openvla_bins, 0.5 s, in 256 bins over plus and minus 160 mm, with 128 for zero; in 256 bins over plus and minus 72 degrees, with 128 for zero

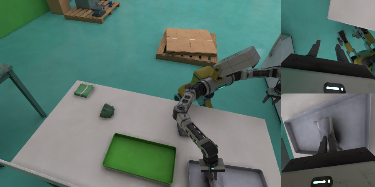R 387 447 850, 29 86 43, -94 16 31, 8. L 938 65 1170, 0 68 74, -96 -21 20, 50. Base. Camera 1822, 0 -68 -74

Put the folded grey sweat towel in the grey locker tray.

94 154 162 137 114 144 63 128 128 128 128 128 128 117 128 128 128
